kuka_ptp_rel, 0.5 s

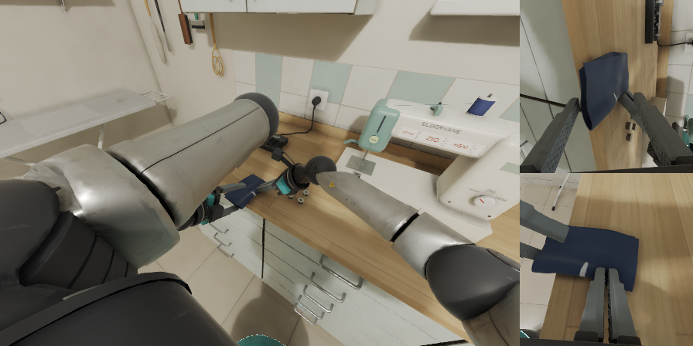R joints 64 -6 -83 61 -94 45 -34, 409 276 876, 0 71 -70, 100 0 0, 4. L joints 89 6 146 133 154 112 -71, 330 311 880, 87 -8 -48, 48 -1 88, 70. Torso joints 251. Camera 78 48 1307, 60 43 -67, 58 -81 0

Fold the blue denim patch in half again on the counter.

R: GRIP(7.0)
L: GRIP(15.9)
